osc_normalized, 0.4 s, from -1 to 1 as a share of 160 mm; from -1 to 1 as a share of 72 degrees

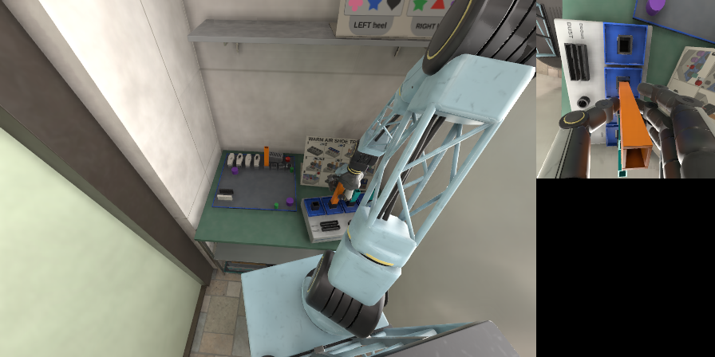R 464 -269 196, 8 1 -100, 99 -11 7, 17, tips 0 -20 176, 30 28 178, 0 20 180, -30 28 178. Base. Camera 15 186 952, 62 -14 -77, -22 -98 0

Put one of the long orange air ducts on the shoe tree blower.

[-0.003, 0.000, -0.065, 0.000, 0.000, 0.000, 0.98, 0.000, 0.000, 0.000, 0.000, 0.000, 0.000, 0.000, 0.000, 0.000, 0.000, 0.000, 0.000, 0.000, 0.000, 0.000]
